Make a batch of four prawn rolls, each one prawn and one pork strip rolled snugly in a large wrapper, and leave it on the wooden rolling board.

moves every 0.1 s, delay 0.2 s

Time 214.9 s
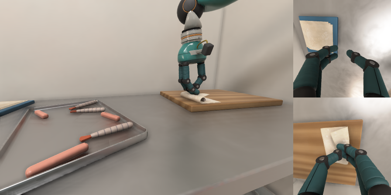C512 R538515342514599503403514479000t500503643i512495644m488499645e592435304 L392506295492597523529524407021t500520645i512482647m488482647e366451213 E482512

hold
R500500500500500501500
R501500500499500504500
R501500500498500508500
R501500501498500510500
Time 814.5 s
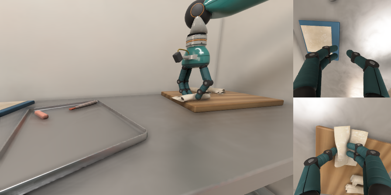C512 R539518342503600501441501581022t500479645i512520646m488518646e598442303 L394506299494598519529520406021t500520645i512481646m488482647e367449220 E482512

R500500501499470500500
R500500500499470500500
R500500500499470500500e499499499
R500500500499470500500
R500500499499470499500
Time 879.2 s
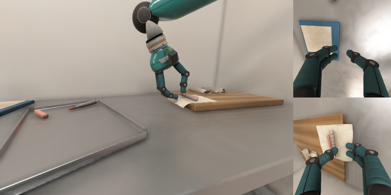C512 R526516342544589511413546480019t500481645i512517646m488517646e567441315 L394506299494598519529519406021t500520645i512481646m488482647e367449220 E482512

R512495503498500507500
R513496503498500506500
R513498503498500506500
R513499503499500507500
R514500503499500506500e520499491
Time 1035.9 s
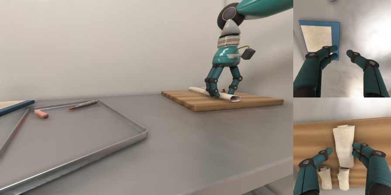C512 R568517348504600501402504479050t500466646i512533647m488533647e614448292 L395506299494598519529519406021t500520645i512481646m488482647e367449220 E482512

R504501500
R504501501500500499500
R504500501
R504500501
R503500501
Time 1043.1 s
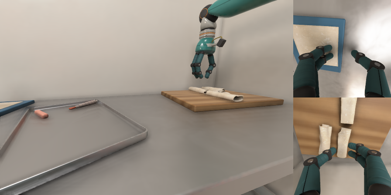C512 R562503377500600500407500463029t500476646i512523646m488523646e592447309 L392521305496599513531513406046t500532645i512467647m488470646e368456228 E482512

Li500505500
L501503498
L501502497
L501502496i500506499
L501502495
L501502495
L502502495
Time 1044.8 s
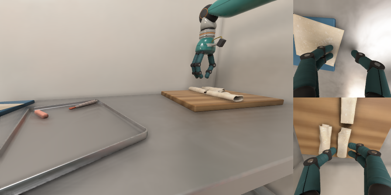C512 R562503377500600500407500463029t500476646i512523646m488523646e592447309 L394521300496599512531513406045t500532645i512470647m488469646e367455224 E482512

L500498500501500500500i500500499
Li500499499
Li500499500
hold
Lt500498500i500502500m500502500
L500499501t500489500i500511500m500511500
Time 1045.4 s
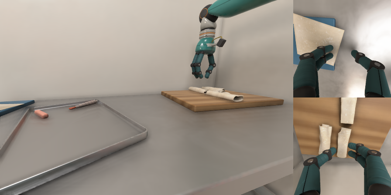C512 R562503377500600500407500463029t500476646i512523646m488523646e592447309 L394520299496599513531513406045t500532645i512469647m488469646e367454224 E482512

L500498502501500500500t500488500i500512500m500512500
L500498503502500501500t500488500i500511500m500512500
L500499504503500501500t500495499i500505499m500504499
L500500504504500501500t500499500i500502500m500501500
L499500503505500502500t500495498i500504499m500504499
L499500503505500502500t500487495i500510497m500510497
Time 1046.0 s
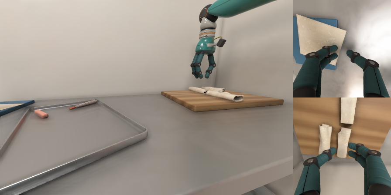C512 R562503377500600500407500463029t500476646i512523646m488523646e592447309 L394520301495599516531516406020t500519645i512482647m488482646e367454224 E482512

L499501504506500502500t500499500i500501500m500501500
L499502504507500502500t500496499i500504499m500504499
L499502503507500503500t500507503i500496502m500496502
L500502502507500502500t500504502
L500502502505500501500
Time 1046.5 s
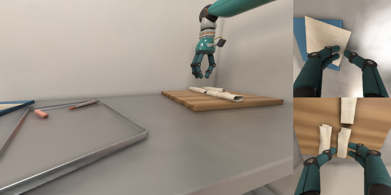C512 R562503377500600500407500463029t500476646i512523646m488523646e592447309 L393520303491596528530529409009t500513643i512487645m488486645e366455220 E482512

hold
L500501500501500500500
hold
L500500500
hold
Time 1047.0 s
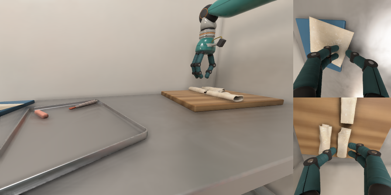C512 R562503377500600500407500463029t500476646i512523646m488523646e592447309 L393521304489594533529535411016t500517645i512484647m488484647e366455219 E482512

hold
L499500499500504501500
L498500499500508501500
L497500499500511500500
L496500499500512500500
L496501499500511500500
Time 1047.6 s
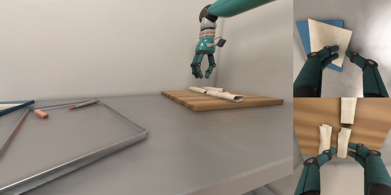C512 R562503377500600500407500463029t500476646i512523646m488523646e592447309 L392521304492594535520535409016t500517645i512484647m488484647e365455217 E482512

L497501500500509500500
L498502499500505500500
L498502499e500496497
hold
hold
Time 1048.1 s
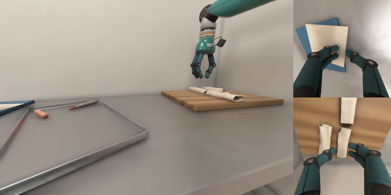C512 R562503377500600500407500463029t500476646i512523646m488523646e592447309 L391522303497594535507535407016t500517645i512484647m488484647e365455215 E482512

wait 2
Lt500496500i500504500m500504500
Lt500495500i500505500m500505500
Li500505500m500505500
Lt500495500i500506500m500505500
Lt500495500i500506499m500505500
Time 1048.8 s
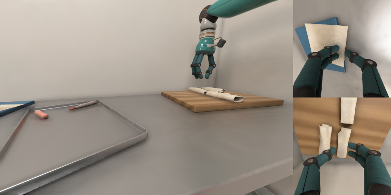C512 R562503377500600500407500463029t500476646i512523646m488523646e592447309 L391522303497593535507536407010t500514645i512486647m488487647e365454214 E482512

Lt500495500i500507499m500505500
L500501500t500495500i500508499m500506500
L500501499t500495500m500507499
L500501499t500495500i500507499m500507499
Lt500495500i500507499m500507499
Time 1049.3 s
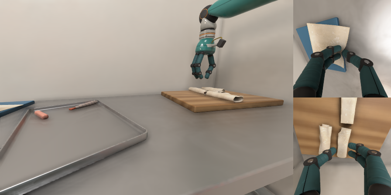C512 R562503377500600500407500463029t500476646i512523646m488523646e592447309 L391521304497593536507536407000t500507646i512491648m488491648e365454214 E482512

Li500508499m500507499
Lt500495498i500506498m500506498
Lt500491496i500509496m500509496
Lt500490495i500510495m500509495
Li500510496m500509496
L500502499
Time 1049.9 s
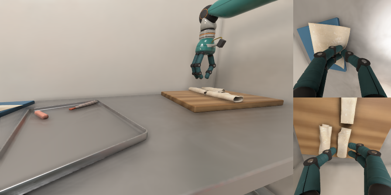C512 R562503377500600500407500463029t500476646i512523646m488523646e592447309 L391521304497593536507536407000t500504646i512494648m488494648e365454214 E482512

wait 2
L500500500
L501498500
L500495501
L500492501
L500491501
L499491500
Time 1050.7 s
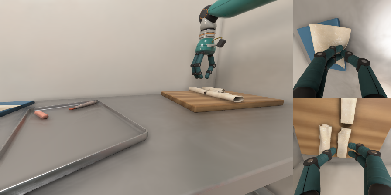C512 R562503377500600500407500463029t500476646i512523646m488523646e592447309 L391520304497594535507535407000t500504646i512494648m488495647e365453214 E482512

L499491501
L499492502
L500492503
L501492503
L501492502
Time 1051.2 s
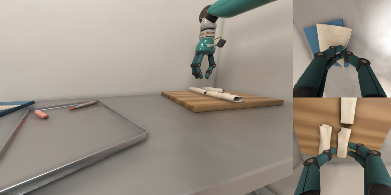C512 R562503377500600500407500463029t500476646i512523646m488523646e592447309 L391515304497594535508535407000t500504646i512494648m488495647e366452214 E482512

L501492502
L500493502
L500496502
L500498501
hold
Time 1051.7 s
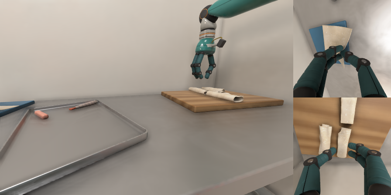C512 R562503377500600500407500463029t500476646i512523646m488523646e592447309 L391511305497594535507535407000t500504646i512494648m488495647e366452215 E482512

hold
hold
L499492504
L499483507
L500474510
L502468512
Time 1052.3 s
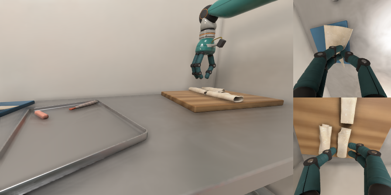C512 R562503377500600500407500463029t500476646i512523646m488523646e592447309 L391509306497594535508535407000t500504646i512494648m488495647e366452216 E482512

L506464511500501500500
L509464509499503500500
L515471509499505500500e507490516
L522479511500507500500
L530486511500509500500
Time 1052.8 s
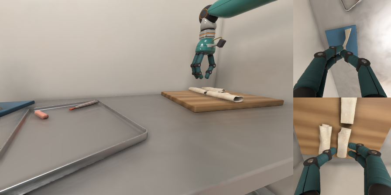C512 R562503377500600500407500463029t500476646i512523646m488523646e592447309 L394490312498594535505535406000t500504646i512495648m488495647e369447224 E482512

L535492509500510500500
L536497507500511500500
L536499507500511500500
L535500507500510500500
L535500506500511500500e510496518
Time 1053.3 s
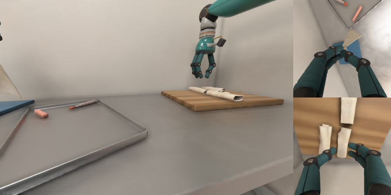C512 R562503377500600500407500463029t500476646i512523646m488523646e592446309 L410484317504594534489535407000t500504646i512495648m488495647e372445233 E482512

L535499507500511499500
L537499508501511499500
L536499508501511499500
L536500508501511499500
L537500509502511499500
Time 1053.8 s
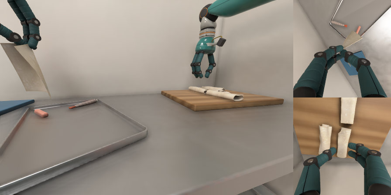C511 R562498382500600500407500463029t500476646i512523646m488523646e592442313 L432479325512594533468535412000t500504646i512495648m488496647e380440250 E482512

L538501509503511499500e516498520
L538501509503511499500
L537500508503511498500
L535500508503510498500
L534500507503510498500
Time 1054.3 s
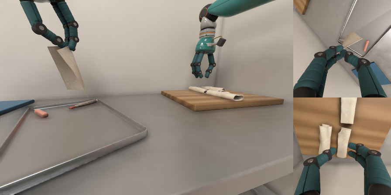C511 R563498382500600500407500463029t500476646i512523646m488523646e592442313 L453479330520592533451539422000t500504646i512495648m488496647e389440261 E482512

L535500506503510497500
L536501506503510497500
L537500507503510498500e520500516
L536500508502509498500
L536499508502508498500
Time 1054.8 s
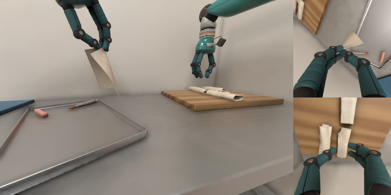C511 R562498382500600500407500463029t500476646i512523646m488523646e592442313 L471479333530589533440545433000t500504646i512495648m488496647e396442269 E482512

L536499509502508498500
L535498509502507498500
L535499508502506498500
L536500507502506498500e526500512
L537501507502507498500
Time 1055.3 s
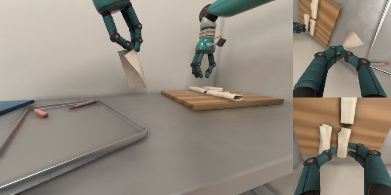C511 R562498382500600500407500463029t500476646i512523646m488523646e592442313 L492479338538587531432549445000t500504646i512496648m488496647e410443278 E482512

L537503508501506498500
L536505508501505498500
L537503507502505498500
L537504506502505498500e531502507
L537504507501505498500
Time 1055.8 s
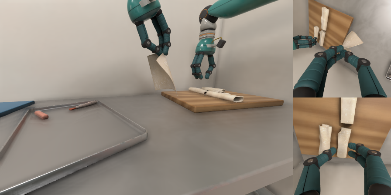C512 R562504377500600500407500463029t500476646i512523646m488523646e592447309 L512485338544585528428552454000t500504646i512496648m488496647e425450281 E482512

L536504508501505498500
L536504508501505498500
L536504508501504498500
L536504509501503498500
L535504510502503499500
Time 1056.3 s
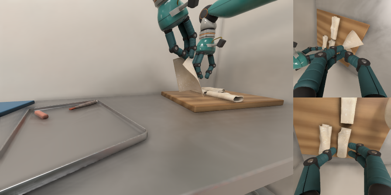C512 R562503377500600500407500463029t500476646i512523646m488523646e592447309 L534487342550583524425556463000t500504646i512496648m488496647e449453284 E482512

L527504508502502499500
L518502505501501499500
L509501503
hold
hold
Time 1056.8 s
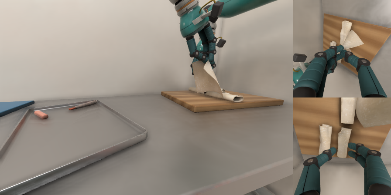C512 R562503377500600500407500463029t500476646i512523646m488523646e592447309 L549489346553582523425558467000t500504646i512496648m488496647e466455281 E482512

hold
hold
hold
hold
hold
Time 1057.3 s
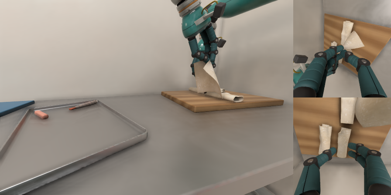C512 R562503377500600500407500463029t500476646i512523646m488523646e592447309 L550489346553582523425558467000t500504646i512496648m488496647e466455281 E482512

hold
hold
hold
hold
hold
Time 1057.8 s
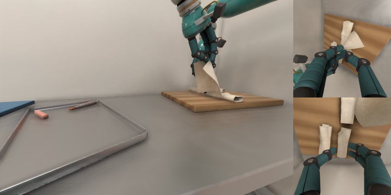C512 R562503377500600500407500463029t500476646i512523646m488523646e592447309 L549489346553582523425558467000t500504646i512496648m488496647e466455281 E482512

hold
L499500501500502500500
L498500501500504500500
L497499501500506500500
L497499501500508500500
L496500502500508500500
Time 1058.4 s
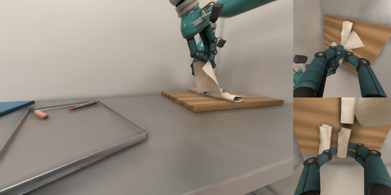C512 R562503377500600500407500463029t500476646i512523646m488523646e592447309 L549489347554582521424558471000t500504646i512496648m488496647e467456281 E482512

L495501502500508500500
L495502500500508500500
L494503499500507500500
L495505499500506500500
L496508499500504500500
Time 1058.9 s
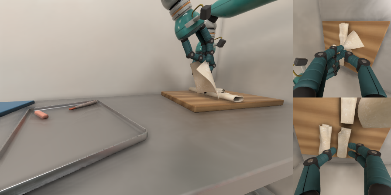C512 R562503377500600500407500463029t500476646i512523646m488523646e592447309 L546489347556582513420558483000t500504646i512496647m488496647e470456280 E482512

L497509499
L495508500500500501500
L493507500
L492507499
L491506499500501501500
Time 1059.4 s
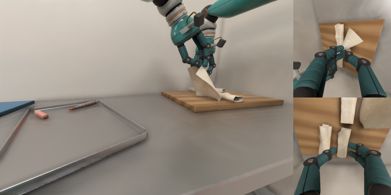C512 R562503377500600500407500463029t500476646i512523646m488523646e592447309 L544493346556582510419557486000t500504646i512496647m488496647e468459281 E482512

L491506499e488501503
L493507498499500501500
L493508497
L493507498500500502500
L493507499500499502500
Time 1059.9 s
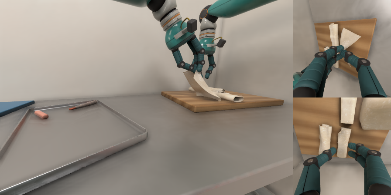C512 R562503377500600500407500463029t500476646i512523646m488523646e592447309 L540497346555583509418556486000t500504646i512496647m488496647e461461283 E482512

L494507499499499502500
L494507499499499502500
L495506498500499502500
L497505499500500502500
L498503500
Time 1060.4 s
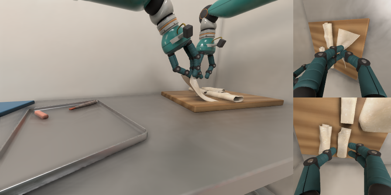C512 R562503377500600500407500463029t500476646i512523646m488523646e592447309 L536501345552585510417553485000t500504646i512496647m488496647e456463284 E482512

hold
hold
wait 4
L499501500
L498503500500499501500
L497506500
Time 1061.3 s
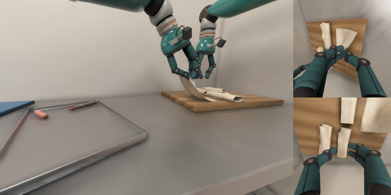C512 R562503377500600500407500463029t500476646i512523646m488523646e592447309 L535502345551586510416552485000t500504646i512496647m488496647e456463284 E482512

L497507499500500501500
L495508499499500502500
L494508499
L495508499500499501500
L495509499
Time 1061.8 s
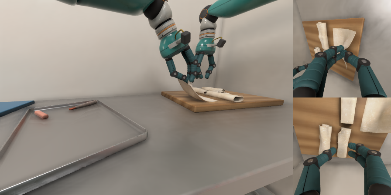C512 R562503377500600500407500463029t500476646i512523646m488523646e592447309 L533506344548587509415549483000t500504646i512496647m488496647e454465285 E482512

L494509499
L494508499
L494508498500499500500
L494509498e491501501
L495508499
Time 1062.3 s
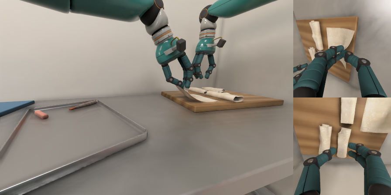C512 R562503377500600500407500463029t500476646i512523646m488523646e592447309 L530510344548587510415549483000t500504646i512496647m488496647e450467285 E482512

L495507499
L496508498
L495508499
L495509499500500499500
L495509499
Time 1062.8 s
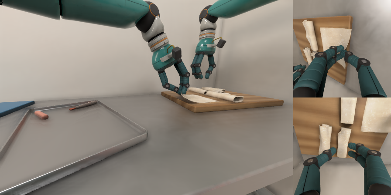C512 R562503377500600500407500463029t500476646i512523646m488523646e592447309 L527515343548587510415549482000t500504646i512496647m488496647e446469285 E482512

L496506499500500499500
L497504499
L498502500
hold
hold
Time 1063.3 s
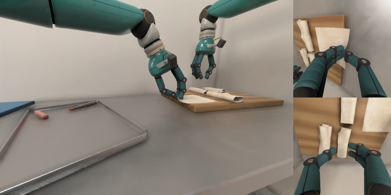C512 R562503377500600500407500463029t500476646i512523646m488523646e592447309 L525519342549586510415550482000t500504646i512496647m488496647e442472285 E482512

L501500500
L502500500500501500500
L503500501500502500500
L503500501500502500500
hold
L501500500
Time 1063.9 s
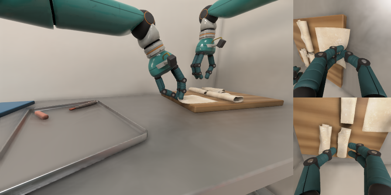C512 R562503377500600500407500463029t500476646i512523646m488523646e592447309 L526519343549586510415550483000t500504646i512496647m488496647e443472285 E482512

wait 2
L500500500t500494497i500505497m500505497
L500499500t500503499i500497499m500498499
Lt500512499i500488499m500489499
Lt500516500i500486500m500486500
Lt500515500i500487500m500486500
Lt500507500i500493500m500493500
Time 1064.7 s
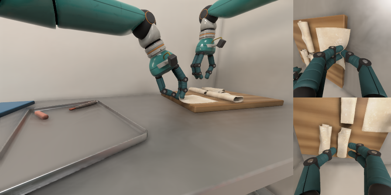C512 R562503377500600500407500463029t500476646i512523646m488523646e592447309 L526519343549586509415550484002t500510645i512491646m488491646e444472285 E482512

Lt500502500
hold
L499500500
L498498500
L498496499
L497492499500499500500
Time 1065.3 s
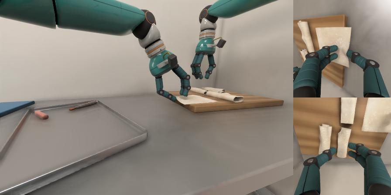C512 R562503377500600500407500463029t500476646i512523646m488523646e592447309 L526519343549586509415550484021t500520645i512481646m488481646e443472285 E482512

L494487498500497501500
L491481497500494502500
L487475497499492503500
L483470497498491505500
L486476497498492504500e492477498
